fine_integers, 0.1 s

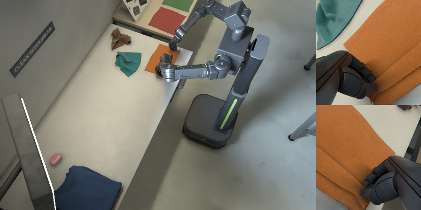R 478 -129 828, -34 0 -94, 94 0 -34, 1, tips 13 32 104, 16 46 105, 3 46 105, -11 40 103, -23 42 92. L 480 118 826, -35 0 -94, -94 0 35, 1, tips 14 -32 104, 18 -46 106, 3 -44 105, -11 -39 102, -23 -40 92. Base. Camera 50 1347 2641, 17 -46 -87, -92 -39 3
47757,-12877,82761,-20261,-20363,3642,135,1268,3193,10372,1619,4609,10521,323,4567,10525,-1087,4005,10267,-2349,4165,9210,47971,11778,82602,20275,-20321,-3647,105,1359,-3167,10424,1796,-4630,10604,316,-4435,10507,-1103,-3905,10241,-2276,-4008,9207,0,0,0

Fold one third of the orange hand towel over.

47769,-12886,82789,-20305,-20408,3568,0,1468,4793,9772,1719,3709,10221,323,4267,10326,-1087,4205,10267,-2349,4365,9210,47989,11883,82620,20320,-20366,-3575,0,1462,-4967,9724,1703,-3531,10204,316,-4135,10307,-1103,-4105,10241,-2374,-4205,9206,-6,-11,0
